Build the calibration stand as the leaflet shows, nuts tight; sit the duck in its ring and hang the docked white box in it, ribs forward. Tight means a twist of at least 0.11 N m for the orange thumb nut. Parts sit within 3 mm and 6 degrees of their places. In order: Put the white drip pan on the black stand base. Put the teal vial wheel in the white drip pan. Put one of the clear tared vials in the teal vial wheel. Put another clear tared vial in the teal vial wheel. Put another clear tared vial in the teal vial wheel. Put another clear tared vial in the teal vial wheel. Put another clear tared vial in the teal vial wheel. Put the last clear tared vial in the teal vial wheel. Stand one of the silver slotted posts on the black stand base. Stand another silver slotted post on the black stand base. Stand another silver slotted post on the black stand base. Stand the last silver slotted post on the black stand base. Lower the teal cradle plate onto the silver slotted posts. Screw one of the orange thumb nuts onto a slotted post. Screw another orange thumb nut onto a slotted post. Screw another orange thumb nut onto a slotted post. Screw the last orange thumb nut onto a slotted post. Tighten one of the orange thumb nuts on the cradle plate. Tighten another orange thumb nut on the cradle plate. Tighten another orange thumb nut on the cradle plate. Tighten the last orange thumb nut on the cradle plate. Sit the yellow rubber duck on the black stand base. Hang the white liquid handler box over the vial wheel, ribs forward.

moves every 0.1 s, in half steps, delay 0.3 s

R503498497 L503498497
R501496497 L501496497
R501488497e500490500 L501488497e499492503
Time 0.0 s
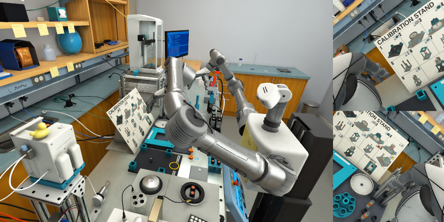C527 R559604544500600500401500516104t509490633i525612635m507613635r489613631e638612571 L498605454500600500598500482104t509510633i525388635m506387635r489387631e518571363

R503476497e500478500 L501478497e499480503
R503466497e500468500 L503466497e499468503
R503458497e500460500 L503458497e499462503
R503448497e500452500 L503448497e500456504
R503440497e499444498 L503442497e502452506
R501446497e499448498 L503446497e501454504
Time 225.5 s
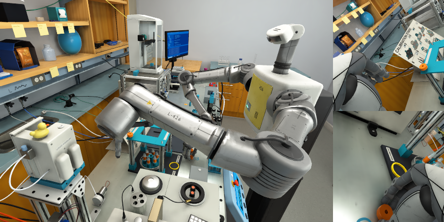C527 R541676451500600500420500440022t515531635i526569636m507569635r489544572e540590544 L458595377489597523544526414104t509510633i525388635m506387635r489387631e557562318

Rt502521493i498490496m499492496
Rt502524492i498488496m499491496r500500497
R502496501t502523492m500491496r500500497
R499474496500494500500t502522493i498487496r500500497
R496448491500488500500t502522493r500500497
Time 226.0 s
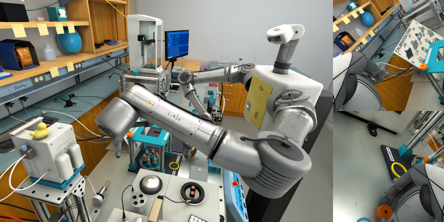C527 R541676451500600500420500440019t516532634i526568636m506567635r489544569e540590544 L458595377489597523544526414104t509510633i525388635m506387635r489387631e557562318

R487432474500478500500t502522493r500501497e481422490
R479430458500468500500t502522493r500501497e478408477
R470432446500462500500t502522493r500501497e478404462
R465436443500460500500t502522493e482402459
R463436443498460499500t502522493r500501498e488404453
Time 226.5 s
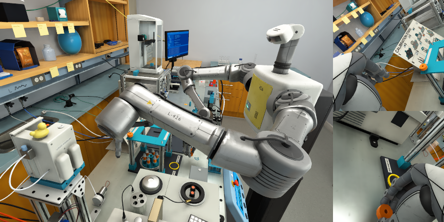C527 R539666447500600500428500431018t516533634i526568636m507567634r489544564e538582543 L459595377489597523544526414104t509510633i525388635m506387635r489387631e557562318

R463436441498460499500t502522493e492406452
R459432444498460500500t502522493r500501499e498402443
R457432451500460500500t502522493e504398441
R456428457500462500500t502522493m499491497e513392435
R456426464498462500500t502522493
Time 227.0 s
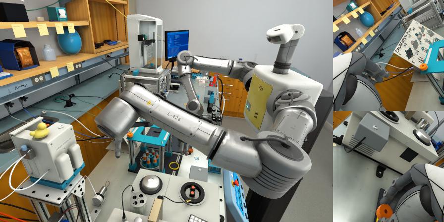C527 R530650432500600500456500410018t516533634i526568636m507567634r489546561e533557532 L458595377489597523544526414104t509510633i525388635m506387635r489387631e557562318

R456424472498460500500t502522493
R453420479500460500500t502522493
R452418483500462500500t501522492
R453418485500462500500t501522492e533440418
R452422489500460498500t501522493
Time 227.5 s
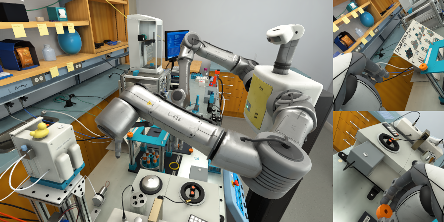C527 R518632422500600500490500400018t516533634i526568636m507567635r489546560e537530515 L458595377489597523544526414104t509510633i525388635m506387635r489387631e557562318

R453428493500460498500t501521493i498486495e506496451
R451450494500462500500t501521493e484534471
R449478494502462500500t501521493e466568478
R462516497502468500500t501522493e459586484
R483542498500478500500t501522493e463582493
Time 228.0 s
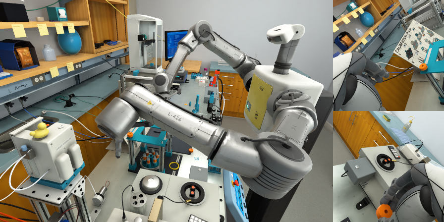C527 R505612418500600499525499403018t516533634i526568636m507567635r489546560e545514497 L459595377489597523544526414104t509510633i525388635m506387635r489387631e557562318

R500538500500488500500t501522493e476558496
R505516503t501522493
Rt501522493
R505498503t501522493
Rt501522493
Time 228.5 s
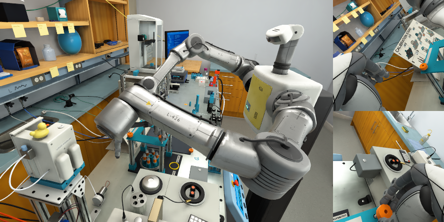C527 R498617417500600500545500411018t516533634i527567636m507566635r489546560e538529495 L458595377489597523544526414104t509510633i525388635m506387635r489387631e557562318

R502504501498500499500t501522493
R504508501497500497500t501522493
R505510503t501522493e489528507
R505508503t501522493e487530507
R504508501t501522493
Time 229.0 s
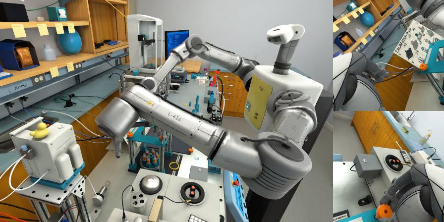C527 R499618417500600499545499411018t516533634i527567636m507566635r489546560e538530495 L458595377489597523544526414104t509510633i525388635m506387635r489387631e557562318

R504508501t501522493
Rt501522493
R504502501t501522493
Rt501522493
Rt501522493
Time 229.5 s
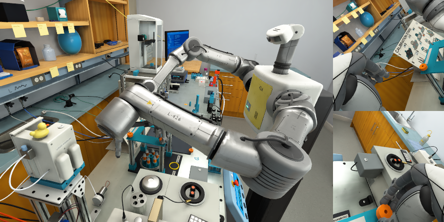C527 R499621416501600499545499411018t516533634i527567635m507566635r489546560e536534497 L458595377489597523544526414104t509510633i525388635m506387635r489387631e557562318

Rt501522493
Rt501522493
Rt501522493
Rt501522493
R505498503t501522493
Rt501522493
Rt501522493
Rt501522493
R503498503t501522493
R503502503t501522493
R503504503498508500500t501522493
R502502501500528500500t501522493
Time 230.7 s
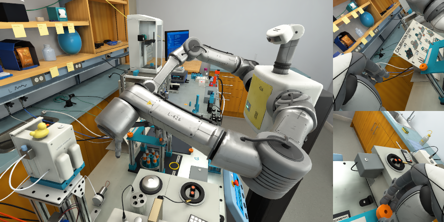C527 R499621416501600499545499411018t516533634i527567635m507566635r489546560e536534497 L458595377489597523544526414104t509510633i525388635m506387635r489387631e557562318

R502498501500550500500t501522493
R504498501500570500500t501522493
R504498501498582500500t501522493
R505498503498588500500t501522493
R504498501500590502500t501522493
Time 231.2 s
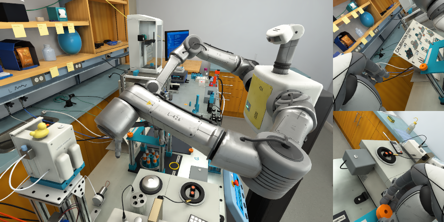C527 R499622416501600499522499403018t516533634i527567635m507566635r489546560e537531500 L458595377489597523544526414104t509510633i525388635m506387635r489387631e557562318

R504498501500590502500t501522493
R504498499500590502500t501522493
R502500501500588502500t501522493
R502500501500588502500t501522493
R502498501500590502500t501522493
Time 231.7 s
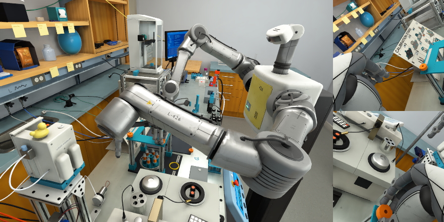C527 R499622416500600498447499415018t516533634i527567635m507566635r489546560e542519502 L458595377489597523544526414104t509510633i525388635m506387635r489387631e557562318

R502498500500590502500t501522493e538482404
R502498500502590501500t501522493e512512433
R502498501502590501500t501522493m500492497e488540460
R503498503502590501500t501522493e476556469
R503498503502586501500t501522493
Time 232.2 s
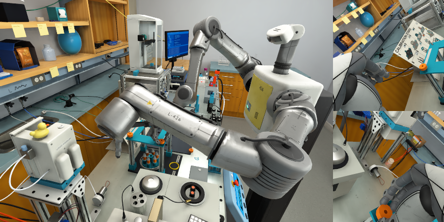C527 R498622416499600498403499477018t516532634i527567635m507566635r489546560e551510483 L459595377489597523544526414104t509510633i525388635m506387635r489387631e556562318

R502500501502576500500t501522492i497486495
R506500499502558500500t501522492
R506500500502530500500t501522493
R505498503502510501500t501522493
Rt501522493
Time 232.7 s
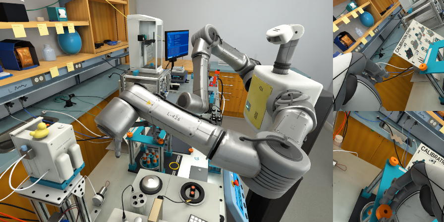C527 R498622417499600499412499547018t516533634i527567635m507566635r489546560e549519474 L458595377489597523544526414104t509510633i525388635m506387635r489387631e556562318

Rt501522493
Rt501522493
Rt501522493
R502500500t501522493
R500500500t501522493
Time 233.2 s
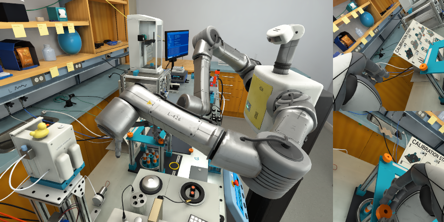C527 R498622417498600501416498555018t516532634i526567635m507566635r489546560e550521470 L458595377489597523544526414104t509510633i525388635m506387635r489387631e556562318

Rt501522493
Rt501522493
Rt501522493
Rt501519494i497488496m500494497
Rt500508498i499495499m500497499
Rt500499500i501500500m500500501
Ri500501500m500501500
hold
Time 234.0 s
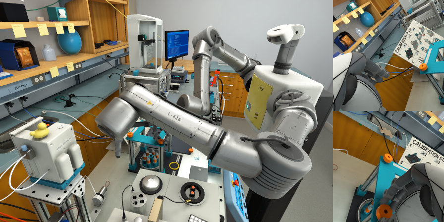C527 R498622417498600501416498555018t516532634i526567635m507566635r489546560e549521470 L458595377489597523544526414104t509510633i525388635m506387635r489387631e556562318

Rt500499500i500501500m500501500
Rt500498500i500502500m500502500
Rt499494500i500506500m500508500r500499502
Rt499492500i499509500m500512500r500499506
Rt499495500m500509500r500497507
Rm500503500r500498507
Rr500499505
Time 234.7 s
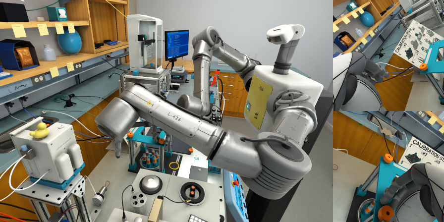C527 R498622416498600501416498555031t515526634i526573636m507573635r489545562e549521470 L458595377489597523544526414104t509510633i525388635m506387635r489387631e556562318

R503496503
R503476503500498500500
R503450503500496500500
R500424508500486500500
R499410513500474500500e512448547
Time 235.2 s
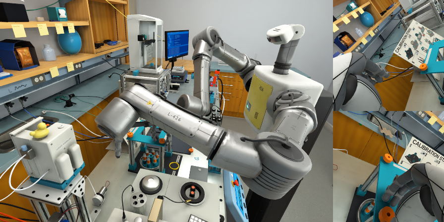C527 R498622417498600501416498554040t514523634i526579636m507579635r489543571e549521470 L458595377489597523544526414104t509510633i525388635m506387635r489387631e556562318

R515416517500464498500e516444556
R539438515500462498500
R563486511500462500500
R574532506500462500500
R576566516500462498500
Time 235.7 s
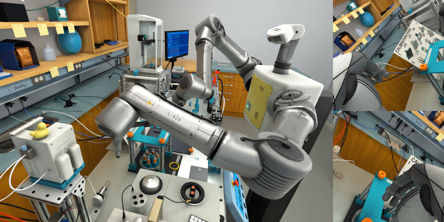C527 R499603419499600501407499536040t514523634i526579636m507579635r489543571e553509480 L458595377489597523544526414104t509510633i525388635m506387635r489387631e556562318

R567574531500462498500
R561576547500462498500e466532544
R557576556500462498500e461540551
R554576559500462498500
R548576560500462498500
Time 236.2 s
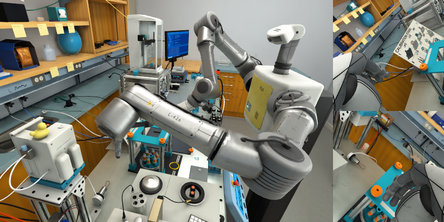C527 R516614423498600501400498503040t514523634i526579636m507579635r489543571e552506489 L458595377489597524544526414104t509510633i525388635m506387635r489387631e556563318

R543574565499462496500
R540572570499462496500e461572584
R541570572500462498500
R542568570500464500500
R542570568500464498500
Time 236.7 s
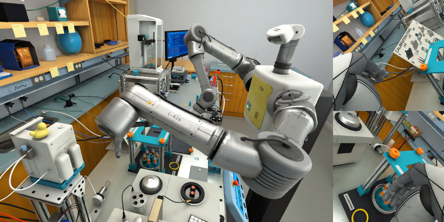C527 R528633438499600500405499469040t514523634i526579636m507579635r489543571e542520505 L458595377489597523544526414104t509510633i525388635m506387635r489387631e556562318

R538570569500462498500e492578591
R535572567500462498500e500574589
R535570565500464498500e509586603
R528564553500474498500e514590597
R517556537500486498500e515582575
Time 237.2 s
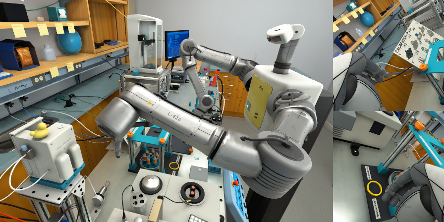C527 R538651455499600500421499439040t514523634i526579636m507579635r489543571e536539527 L458595377489597523544526414104t509510633i525388635m506387635r489387631e557562318

R509536518500494500500e510556541
hold
hold
hold
hold
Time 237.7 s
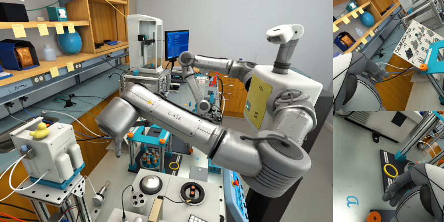C527 R543664464500600500432500427040t514523634i526579636m507579635r489543571e538559547 L458595377489597523544526414104t509510633i525388635m506387635r489387631e557562318

Re508518523
Re520548548
Re530568561
Re534572560
Re536574553
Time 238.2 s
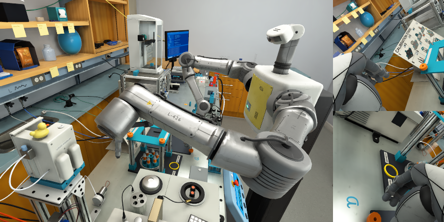C527 R543664464500600500432500427040t514523634i526579636m507579635r489543571e539561549 L458595377489597523544526414104t509510633i525388635m506387635r489387631e557562318

Re539578548
Re537570540
hold
hold
Re503504503
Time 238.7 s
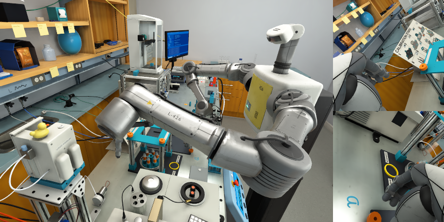C527 R543664464500600500432500427040t514523634i526579636m507579635r489543571e547579562 L458595377489597523544526414104t509510633i525388635m506387635r489387631e557562318

hold
hold
R502520501t500501500i500499500
R502542500
R502550501
